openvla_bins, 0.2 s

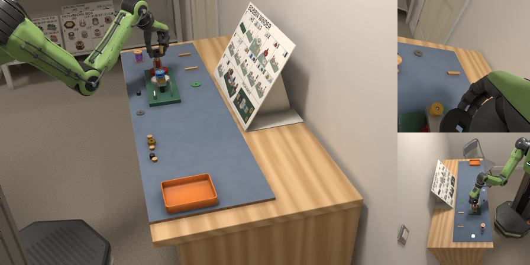R -152 -299 1648, 6 83 56, 55 -49 67, 51, tips 16 13 124, 25 79 126, 6 79 125, -10 42 56. Base. Camera 780, -6 -83 -55

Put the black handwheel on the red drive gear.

127 132 132 128 127 127 95 128 128 128 128 128 128 128 128 128 128 128 128 128 128 128
